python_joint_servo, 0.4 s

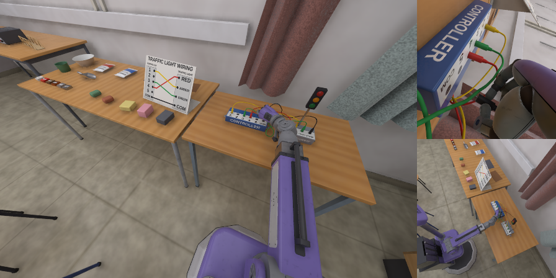R joints -6 95 39 56 -32 -132, 761 145 103, 93 -9 -34, 12 99 9, 0, tips 18 36 104, 19 58 104, 7 34 77, -8 29 70, -17 31 63. Torso joints 392. Base. Head 23 49. Camera 28 202 610, 61 26 -75, 39 -92 0
arm.servo_j([-0.097, 1.657, 0.039, 0.981, -0.561, -2.299])
arm.gripper.move(0.000)
arm.move_thumb(0.018, 0.036, 0.104)
arm.move_index(0.019, 0.058, 0.104)
arm.move_middle(0.007, 0.034, 0.077)
arm.move_ring(-0.008, 0.029, 0.070)
arm.move_little(-0.017, 0.031, 0.063)
torso.move(0.392)
base.move(0.000, 0.000, 0.000)
head.move(0.401, 0.849)

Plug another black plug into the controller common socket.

arm.servo_j([-0.100, 1.658, 0.041, 0.892, -0.589, -2.242])
arm.move_thumb(0.018, 0.037, 0.103)
arm.move_index(0.020, 0.056, 0.102)
arm.move_middle(0.007, 0.033, 0.078)
arm.move_little(-0.017, 0.031, 0.064)
head.move(0.399, 0.849)
